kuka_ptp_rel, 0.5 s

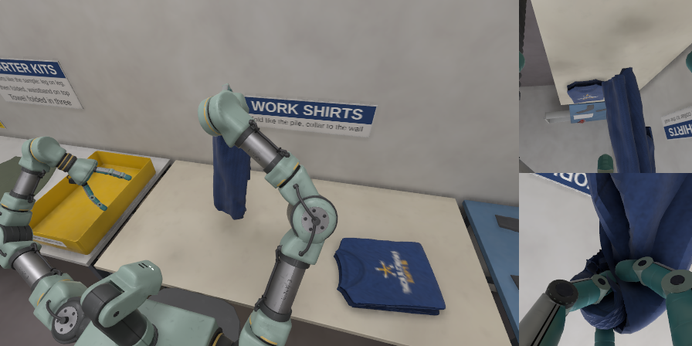R joints 136 19 -76 75 -132 97 121, 575 -45 686, 89 23 -39, -15 96 22, 13, tips 0 5 144, 14 11 145, -18 9 142. L joints 114 73 -74 87 -96 124 27, 431 381 407, 24 -60 -76, 81 56 -19, 142, tips 0 82 147, 71 -41 147, -71 -41 147. Torso joints 322. Base. Camera -83 -312 1045, 72 22 -66, 26 -97 -4

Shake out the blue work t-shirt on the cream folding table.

R: PTP_REL {A1 1.81, A2 -3.39, A3 2.87, A4 -9.24, A5 -2.56, A6 -7.11, A7 -1.61}
R: GRIP(18.0)
L: PTP_REL {A1 -2.39, A2 4.73, A3 3.43, A4 3.27, A5 6.32, A6 -6.21, A7 14.89}
